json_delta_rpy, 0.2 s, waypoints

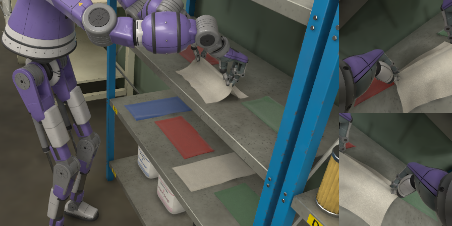R 657 -86 1009, 10 9 -99, 69 71 14, 0, tips 16 38 124, 25 48 125, 7 47 125, -10 43 56. L 524 50 1011, 10 10 -99, -69 -71 -15, 0, tips 14 -40 124, 24 -49 125, 5 -50 125, -10 -43 56. Camera 773 -1228 1549, -22 83 -51, 95 31 9

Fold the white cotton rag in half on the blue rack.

{"right": {"position": {"x": 23.5, "y": 22.2, "z": 36.5}, "rotation": {"roll": 5.8, "pitch": -5.6, "yaw": -1.3}, "thumb": {"thumb_x": 3.8, "thumb_y": 35.0, "thumb_z": -18.0}, "index": {"index_x": -6.3, "index_y": -14.6, "index_z": -7.4}, "middle": {"middle_x": -3.1, "middle_y": -15.9, "middle_z": -10.2}, "ring": {"ring_x": 0.0, "ring_y": -0.3, "ring_z": -0.1}}, "left": {"position": {"x": 25.3, "y": 24.9, "z": 36.5}, "rotation": {"roll": 5.8, "pitch": -5.6, "yaw": -1.3}, "thumb": {"thumb_x": 5.2, "thumb_y": -35.6, "thumb_z": -18.8}, "index": {"index_x": -6.1, "index_y": 18.1, "index_z": -9.1}, "middle": {"middle_x": -0.2, "middle_y": 15.7, "middle_z": -9.7}, "ring": {"ring_x": 0.0, "ring_y": 0.5, "ring_z": 0.2}}}
